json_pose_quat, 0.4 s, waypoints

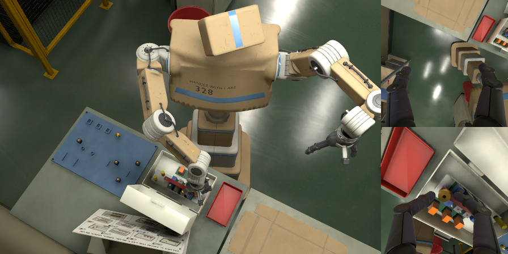R 432 -67 111, 0 0 -100, 20 -98 0, 33, tips 0 -25 145, 0 25 146. L 378 375 517, 0 0 -100, 0 -100 0, 126, tips 0 75 146, 0 -74 147. Base. Camera 882 -37 1718, -43 -5 -90, -8 100 -1
{"right": {"position": [0.432, -0.067, 0.111], "rotation": [0.002, 0.995, 0.102, -0.002], "gripper": 0.033, "thumb": [0.000, -0.025, 0.145], "index": [0.000, 0.025, 0.146]}, "left": {"position": [0.378, 0.375, 0.517], "rotation": [0.001, 1.000, 0.000, -0.001], "gripper": 0.126, "thumb": [0.000, 0.075, 0.146], "index": [0.000, -0.074, 0.147]}, "base": [0.000, 0.000, 0.000]}

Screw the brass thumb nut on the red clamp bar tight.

{"right": {"position": [0.431, -0.066, 0.111], "rotation": [-0.001, 0.890, 0.457, -0.002], "gripper": 0.013, "thumb": [0.000, -0.017, 0.146], "index": [0.000, 0.016, 0.146]}, "left": {"rotation": [0.001, 1.000, 0.000, 0.000]}}
